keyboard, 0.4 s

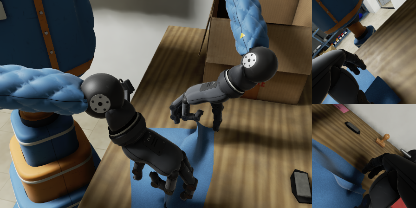R 13 490 369, -3 100 1, 95 4 -32, 81, tips 17 -2 124, 28 95 125, 6 96 125, -13 40 66. L 104 511 569, -5 100 -4, 94 4 -34, 80, tips 17 2 124, 28 -95 124, 6 -95 125, -13 -40 67. Camera 560, 0 63 78, 100 0 0

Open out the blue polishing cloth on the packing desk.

R> a49 f1 w23 i1 q8 j6 x1 L> a15 r4 s31 k9 q5 j10 x1
